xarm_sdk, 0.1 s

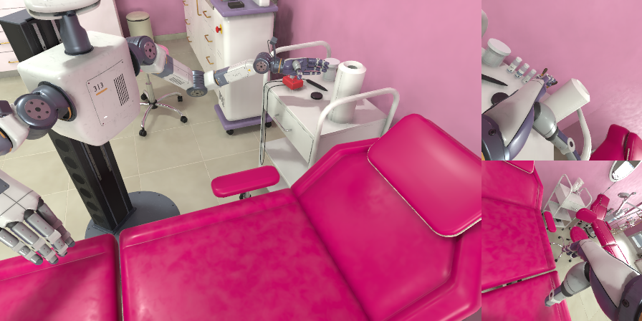R 419 -489 422, 0 0 -100, 100 0 0, 96, tips 15 -12 123, 21 106 124, 4 106 125, -13 107 122, -28 104 102. L 653 543 277, 90 -44 -8, -44 -90 0, 96, tips 15 37 106, 21 -130 107, 4 -130 108, -13 -131 105, -30 -124 85. Base. Camera 851 -636 868, -30 67 -68, 91 41 0
right.set_servo_cartesian([418.5, -489.0, 421.6, -180.0, 0.0, 90.0])
right.set_gripper_position(850)
right.move_thumb(14.9, -12.0, 123.1)
right.move_index(21.1, 105.6, 124.2)
right.move_middle(3.9, 106.2, 125.3)
right.move_ring(-12.5, 106.7, 121.6)
right.move_little(-28.1, 104.4, 102.2)
left.set_servo_cartesian([653.0, 542.5, 277.5, -177.1, -85.2, -28.9])
left.set_gripper_position(850)
left.move_thumb(15.0, 36.6, 106.2)
left.move_index(21.1, -129.9, 107.0)
left.move_middle(3.8, -130.4, 108.2)
left.move_ring(-12.7, -130.9, 104.6)
left.move_little(-30.2, -123.7, 85.0)
base.move(0.0, 0.0, 0.0)

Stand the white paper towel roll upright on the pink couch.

right.set_servo_cartesian([418.6, -489.0, 421.6, -180.0, 0.0, 90.0])
left.set_servo_cartesian([662.8, 546.2, 280.6, -179.6, -80.4, -24.8])
left.move_thumb(14.8, 36.8, 106.0)
left.move_index(21.0, -129.9, 107.0)
left.move_middle(3.9, -130.6, 108.2)
left.move_ring(-12.6, -130.3, 105.4)
left.move_little(-30.3, -125.0, 83.1)
base.move(-0.1, 0.0, 0.0)
